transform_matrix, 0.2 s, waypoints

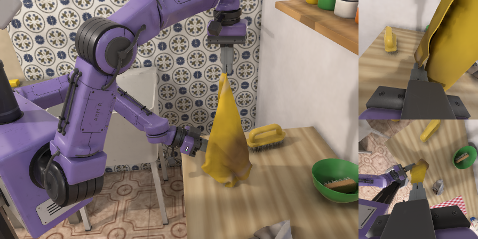R 525 -322 387, 4 2 -100, 45 -89 0, 2. L 522 -288 97, 59 -70 -41, -76 -64 0, 2. Camera -105 -764 684, 60 62 -51, 68 -73 -8
right matrix: 0.891 0.453 0.036 0.525 0.453 -0.891 0.016 -0.322 0.039 0.002 -0.999 0.387; gripper: 0.002
left matrix: 0.260 -0.765 0.590 0.522 -0.312 -0.645 -0.698 -0.288 0.914 -0.002 -0.406 0.097; gripper: 0.002

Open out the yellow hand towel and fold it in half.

right gripper: 0.005
left matrix: 0.260 -0.764 0.590 0.522 -0.312 -0.645 -0.698 -0.288 0.914 -0.003 -0.406 0.097; gripper: 0.000
